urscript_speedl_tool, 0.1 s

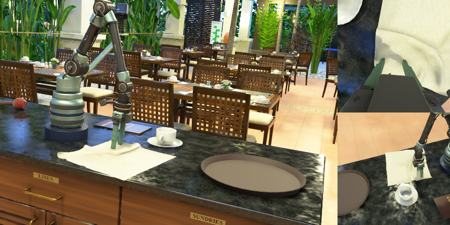R -167 478 1525, -9 99 4, -32 1 -95, 51. Camera 492, 2 21 98, 100 -8 0

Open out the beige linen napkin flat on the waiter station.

speedl(in_tool([-0.004, -0.002, -0.023, 0.00, 0.01, 0.03]), a=5)
rq_move(104)
